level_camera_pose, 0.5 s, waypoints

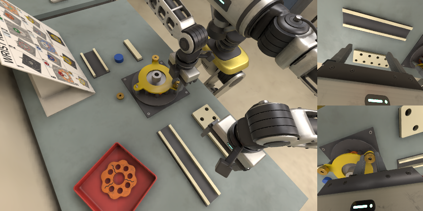R 113 484 340, -1 100 0, 49 0 -87, 28. L 206 434 87, 0 100 0, -55 0 83, 99. Base. Camera 566, 7 89 45, 100 -8 0
R528621335499600500549500413028 L552609272500600500445500583099 B500500500

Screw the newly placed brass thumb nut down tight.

R528621335499600500513500401043
